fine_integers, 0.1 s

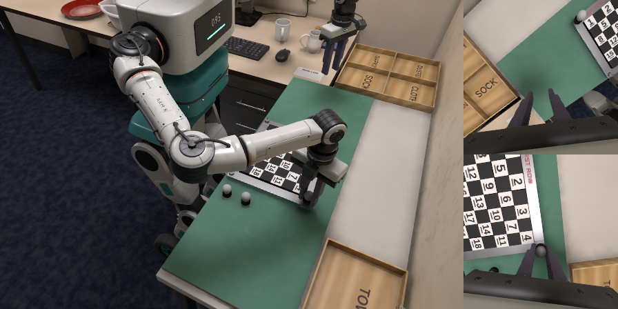R 522 -183 53, -1 0 -100, 96 -29 -1, 26. L 424 326 147, 0 0 -100, -49 -87 0, 40. Base. Camera 586 -760 788, -32 62 -72, 89 45 -1
52228,-18332,5320,-25201,-18671,83,2570,42373,32592,14739,-30357,8018,-18,4030,0,0,0

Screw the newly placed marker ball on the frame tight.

52224,-18326,5308,-27411,-15230,72,2209,42380,32594,14739,-30357,8018,-19,4030,-11,2,-2
